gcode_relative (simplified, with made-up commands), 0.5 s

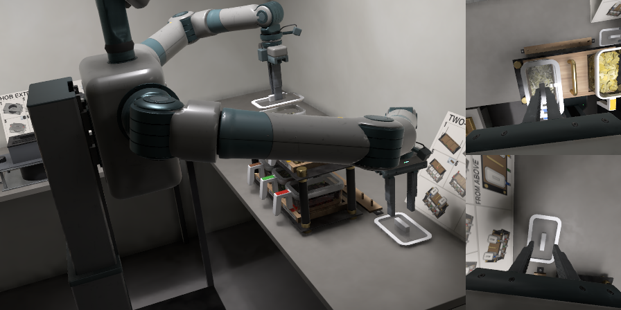R 705 -127 70, 0 0 -100, -100 5 0, 50. L 545 312 324, 0 0 -100, 0 -100 0, 13. Base. Camera -51 -1194 820, 25 89 -39, 94 -32 -12

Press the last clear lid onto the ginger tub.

T1 G91 G1 X0.3 Y-0.4 Z-0.3
T2 G91 G1 X0.6 Y2.6 Z-14.4 A0.0 B0.0 C0.0 S0.3
